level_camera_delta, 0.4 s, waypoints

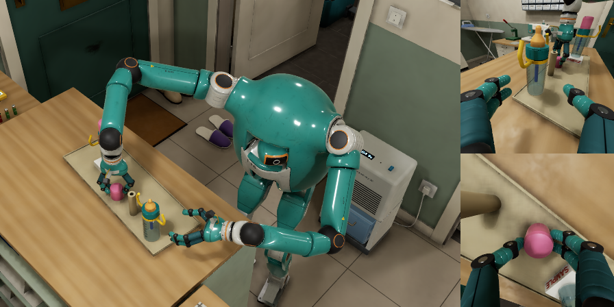R -297 1454 1251, 1 100 0, -99 1 15, 39, tips 0 -28 145, 12 28 146, -12 28 146. L -68 1389 1060, -92 26 31, 32 0 95, 84, tips 0 51 146, 12 -50 147, -12 -50 147. Base. Camera 1500, 4 71 70, 100 -6 0

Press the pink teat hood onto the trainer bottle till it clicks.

R500497500500500500483t500528489i500478493m500478493 L500500500500500500501t500500500i500500500m500500500
